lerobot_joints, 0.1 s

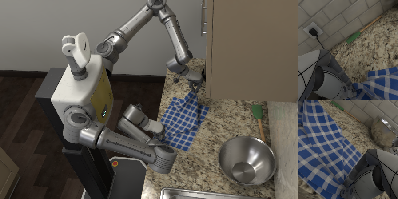R joints 70 19 -111 138 25 -112 142, 364 23 19, 2 0 -100, 100 -6 2, 0, tips 17 39 135, 17 59 136, 7 48 72, -11 45 64. L joints 95 76 -111 123 -133 53 -86, 543 294 110, 0 0 -100, -99 -13 0, 0, tips 17 -40 136, 18 -55 136, 7 -48 68, -11 -47 60. Torso joints 822. Camera 660 -923 1409, -21 64 -74, 98 18 -13
{"right_j1.pos": 69.7, "right_j2.pos": 18.9, "right_j3.pos": -110.7, "right_j4.pos": 138.1, "right_j5.pos": 24.6, "right_j6.pos": -111.5, "right_j7.pos": 141.8, "right_grip.pos": 0, "right_thumb_x.pos": 16.6, "right_thumb_y.pos": 39.3, "right_thumb_z.pos": 134.9, "right_index_x.pos": 17.5, "right_index_y.pos": 59.2, "right_index_z.pos": 136.3, "right_middle_x.pos": 6.8, "right_middle_y.pos": 47.9, "right_middle_z.pos": 72.0, "right_ring_x.pos": -10.8, "right_ring_y.pos": 45.2, "right_ring_z.pos": 63.6, "left_j1.pos": 94.6, "left_j2.pos": 76.3, "left_j3.pos": -110.5, "left_j4.pos": 122.8, "left_j5.pos": -133.2, "left_j6.pos": 53.5, "left_j7.pos": -86.2, "left_grip.pos": 0, "left_thumb_x.pos": 16.7, "left_thumb_y.pos": -40.2, "left_thumb_z.pos": 135.9, "left_index_x.pos": 17.9, "left_index_y.pos": -55.5, "left_index_z.pos": 135.6, "left_middle_x.pos": 6.7, "left_middle_y.pos": -48.3, "left_middle_z.pos": 68.1, "left_ring_x.pos": -10.7, "left_ring_y.pos": -47.1, "left_ring_z.pos": 59.9, "t1.pos": 821.7}

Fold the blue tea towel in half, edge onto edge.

{"right_j1.pos": 69.9, "right_j2.pos": 18.9, "right_j3.pos": -110.2, "right_j4.pos": 138.4, "right_j5.pos": 25.1, "right_j6.pos": -111.8, "right_j7.pos": 141.6, "right_grip.pos": 0, "right_thumb_x.pos": 17.6, "right_thumb_y.pos": 47.3, "right_thumb_z.pos": 132.9, "right_index_x.pos": 18.5, "right_index_y.pos": 50.2, "right_index_z.pos": 134.3, "right_middle_x.pos": 6.8, "right_middle_y.pos": 47.4, "right_middle_z.pos": 72.0, "right_ring_x.pos": -10.7, "right_ring_y.pos": 44.6, "right_ring_z.pos": 63.9, "left_j1.pos": 94.7, "left_j2.pos": 76.3, "left_j3.pos": -110.5, "left_j4.pos": 122.8, "left_j5.pos": -133.2, "left_j6.pos": 53.5, "left_j7.pos": -86.2, "left_grip.pos": 0, "left_thumb_x.pos": 18.6, "left_thumb_y.pos": -54.7, "left_thumb_z.pos": 131.7, "left_index_x.pos": 19.9, "left_index_y.pos": -43.5, "left_index_z.pos": 131.6, "left_middle_x.pos": 6.6, "left_middle_y.pos": -47.6, "left_middle_z.pos": 68.7, "left_ring_x.pos": -10.7, "left_ring_y.pos": -47.1, "left_ring_z.pos": 59.9, "t1.pos": 821.6}
